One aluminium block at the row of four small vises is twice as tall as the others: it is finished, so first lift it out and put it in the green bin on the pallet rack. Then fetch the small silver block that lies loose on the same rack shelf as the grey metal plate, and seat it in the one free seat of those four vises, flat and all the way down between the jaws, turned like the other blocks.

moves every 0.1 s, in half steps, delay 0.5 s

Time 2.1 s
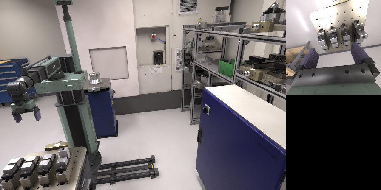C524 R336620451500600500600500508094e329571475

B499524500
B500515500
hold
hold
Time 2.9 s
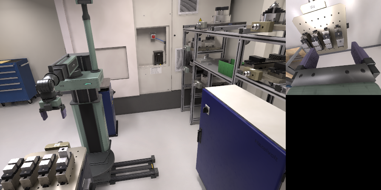C524 R367620454500600500600500508094e363571479

hold
hold
hold
hold
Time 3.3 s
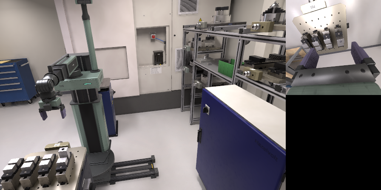C524 R367620454500600500600500508094e363571479

R500502500
R500510500e500510500
R500522500e500522500
R500534500e500534500
R500544500e500540500
R500552500e500544500
R500558500e500544500
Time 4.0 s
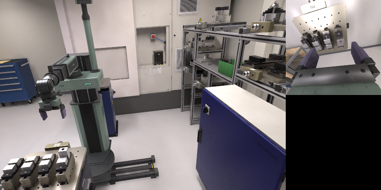C524 R367620454500600500600500508094e363571479

R500558500e500544500
R500556500e500544500
R500558500e500542500
R500558500e500544500
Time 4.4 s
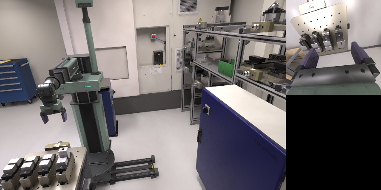C524 R367627454500600500600500508094e363578479

R500556500e500544500
R500558500e500542500
R500556500e500544500
R500558500e500544500
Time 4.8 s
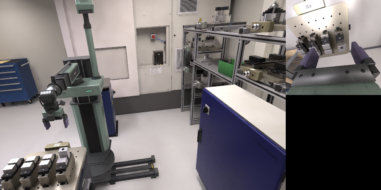C524 R367637454500600500600500508094e363588479

R500556500e500544500
R500556500e500542500
R500556500e500542500
R500556500e500544500
